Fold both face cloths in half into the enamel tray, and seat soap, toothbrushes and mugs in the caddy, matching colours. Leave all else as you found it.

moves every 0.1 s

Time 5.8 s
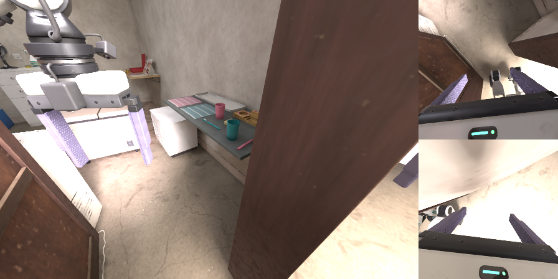C533 R637571314500600500600500505128e630517240 L447550310500600500600500505128e390495263 E497532

hold
L505494512502500500500
L512484530504500500500
L516478541506500501500
L517477544507500501500e532490517
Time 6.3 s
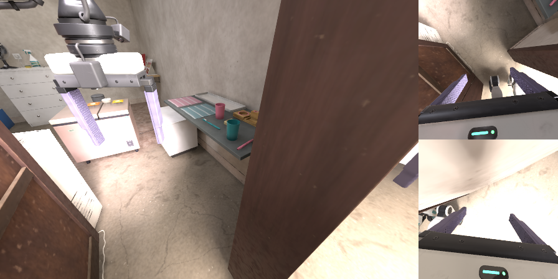C533 R637572314500600500600500505128e630517240 L452543324499600506600500505128e397493268 E497532

L518477544507500500500e534491516
L517477544507500500500e536494516
L517477545507500500500e538496516
L517477545508500501500
L516478542508500501500
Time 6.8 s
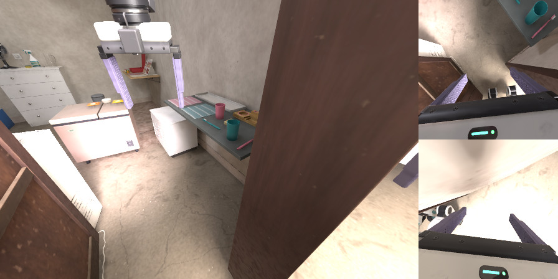C533 R637571314500600500600500505128e630517240 L461531346499599517600500505128e419490278 E497532

L515479539507500500500
L513482533506500500500
L507490519
L502497506
hold
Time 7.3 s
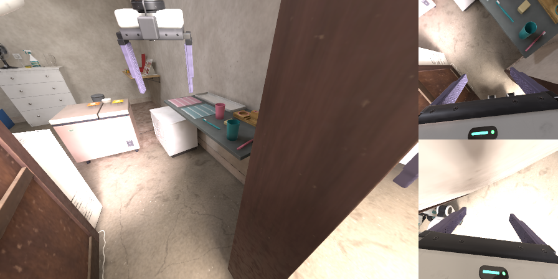C533 R637572314500600500600500505128e631517240 L467524359499597524600500505128e437493283 E497532

hold
hold
B496500500
B489500500
B482500500
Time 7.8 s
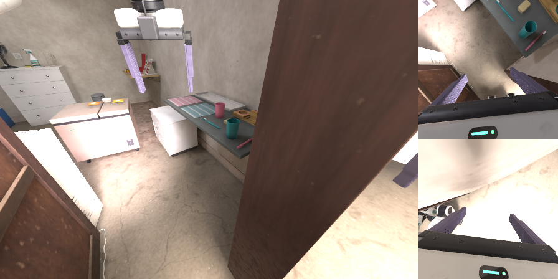C533 R637572314500600500600500505128e630517241 L466524359499597524600500505128e437492284 E497532

L500499499 B475500500
B469500500
B463500500
B457500501
B452500501
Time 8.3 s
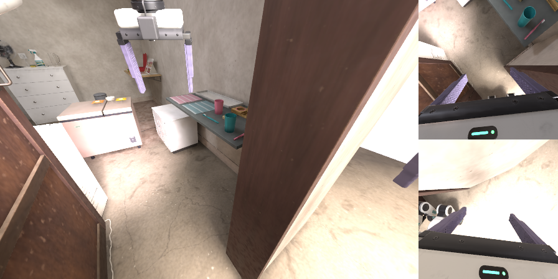C533 R637572314500600500600500505128e630517240 L466524359499597524600500505128e437492283 E497532

B447500500
B442500500
B439500500
B436500500
B433500501
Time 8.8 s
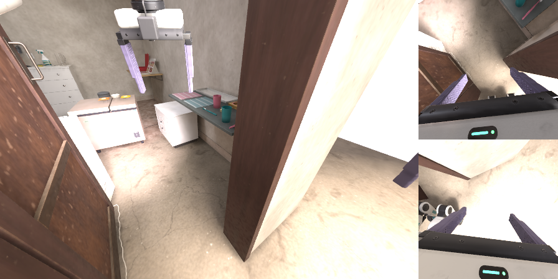C533 R637572314500600500600500505128e630517244 L466524359499597524600500505128e437492286 E497532

B431500501
B431500500
B430500500
B430500501
B431500501
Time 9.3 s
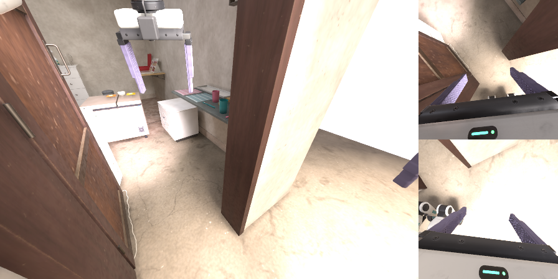C532 R637572314500600500600500505128e630517244 L466524359499597524600500505128e437493287 E497532

B433500500
B435500500
B438500500
B442500501
B447500501
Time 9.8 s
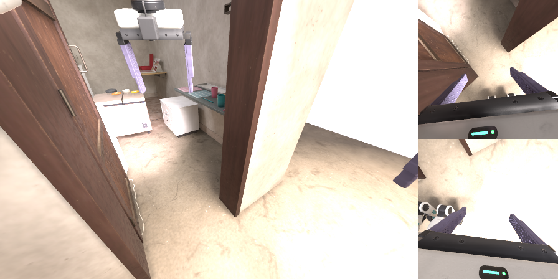C532 R637572314500600500600500505128e630517243 L466524359499597525600500505128e437493286 E497532

B451500500
B456500500
B462500500
B468500500
B474500500
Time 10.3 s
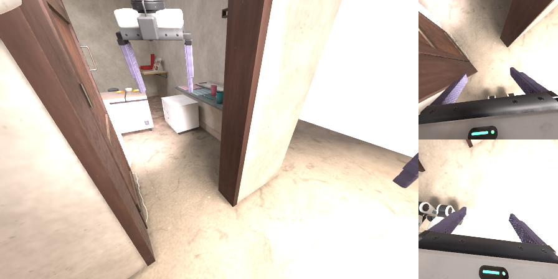C532 R637572314500600500600500505128e630517241 L466524359499597525600500505128e437492284 E497532

B481500500
B488500500
B494500500
hold
hold
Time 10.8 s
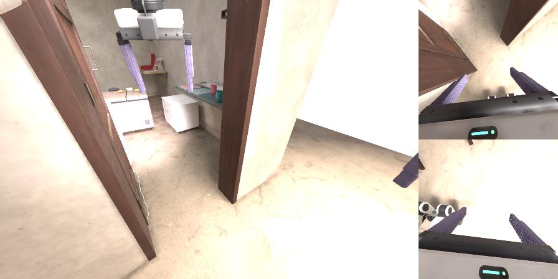C533 R637572314500600500600500505128e630517240 L466524359499597525600500505128e437492283 E497532

hold
hold
R502500499500501500500
R504500498501502500500
R505501497501503501500
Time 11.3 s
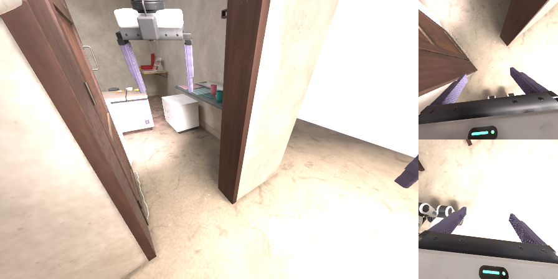C533 R638572313500600501600500503128e631518239 L466524359499597524600500505128e437492283 E497532

R507501497501504501500
R509502496501505501500
R509502495501505501500
R510503495501506501500e503509495
R511505495501507501500e503510494
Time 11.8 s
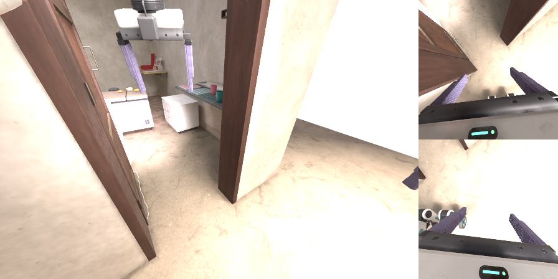C533 R643573311498600503600503493128e633523237 L466524359499597524600500505128e437493283 E497532

R510506495502508502500e504514494
R509507496502508502500e503515494
R508509497501507503500e503518499
R506510498500508503500e502519499
R504511500501508503500e503518503
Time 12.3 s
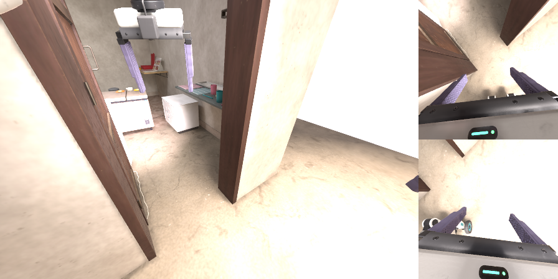C533 R647577309493600507597508477128e634532235 L466524359499597524600500505128e437492283 E497532

R502511503501507503500e502519504
R499510507501507503500e500519509
R496511509500506503500e500522512
R494509513500505503500e498520515 Le498499500
R491506516500505502500e497517518
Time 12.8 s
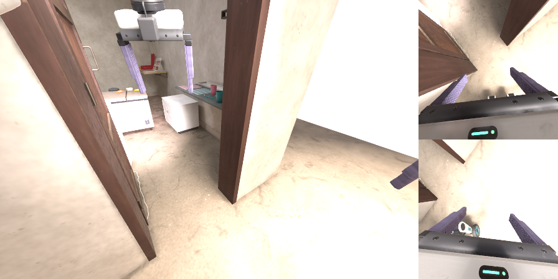C533 R645583314488599509593515466128e634544240 L466525359499597525600500505128e436492283 E497532

R487503521501504502500e495516520
R479503528501499501500e493513527
R465501539503490500500e489512535
R450495549506482498500e484512542
R442488553508478496500e480506545
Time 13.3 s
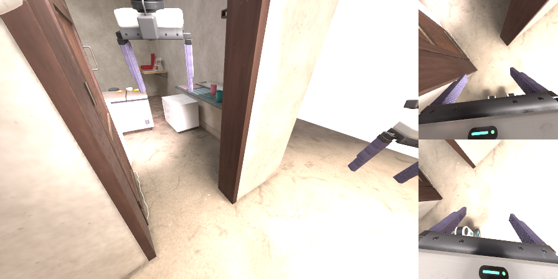C533 R626582335486598513597516483128e629551258 L466524359499597524600500505128e437493283 E497532

R436481552508479496500e476498547
R428479548505483501500e471491548
R422481542501489506500e466488547
R421481535499494507500e463484544
R422477529498495506500e462477538
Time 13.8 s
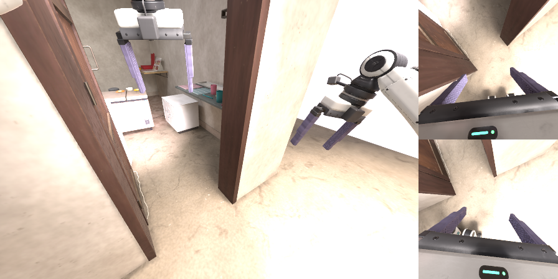C533 R589572357479597513598520507128e611546284 L466524359499597524600500505128e437493283 E497532

R425472523498496503500e460471532 Le499500500
R430469517499497500500e459470526
R435468512500497499500e458468522
R440467507501498498500e460465516
R446466504502500496500e461465510
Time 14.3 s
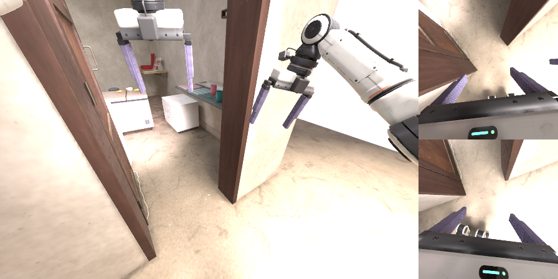C533 R548553366480597509597519513128e587527299 L466524359499597524600500505128e437493283 E497532

R452466501502501495500e460467505
R456468498503501495500e463469501
R462470497504501495500e467471497
R467472496504502495500e470474494
R471474495504503495500e472477493
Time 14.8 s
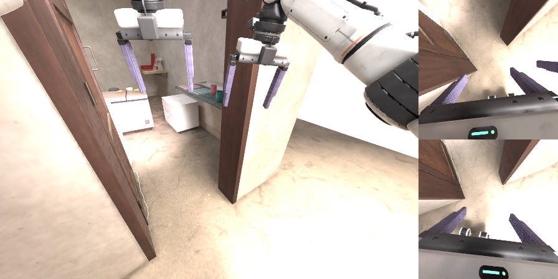C533 R526536365490598516599508510128e566510299 L466524359499597524600500505128e437493283 E497532

R474476495505503496500e475479493
R479479495505502497500e480483493
R483482495504502497500e481486492
R486485496503502497500e483488493
R489489497503501498500e488491495
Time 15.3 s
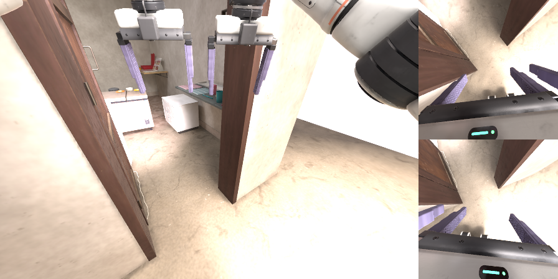C533 R516526362498597523600501506128e554501295 L466524359499597524600500505128e437493283 E497532

R493492498502501499500e493494496
R496496499
hold
hold
hold
B502500496
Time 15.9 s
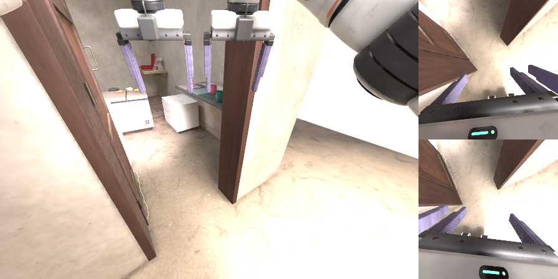C533 R514524362498597524600500505128e552499294 L466524359499597524600500505128e436493283 E497532

B510500484
B522499467
R502501502500500500500 L502501502 B533499452
B539498442
R502501500 L501501501 B540498440
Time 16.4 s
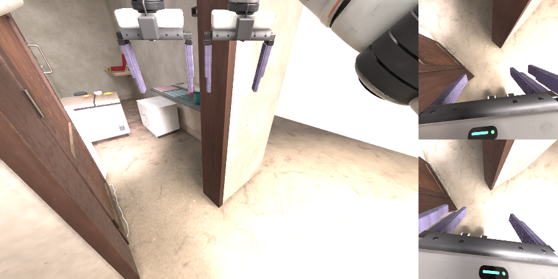C533 R514524362499597525600500506128e551499293 L467524359499597524600500505128e435493279 E497532

R501500499 L501500500 B537498444
B530499455
B520499470
hold
R498499499 L498499498 B504500502
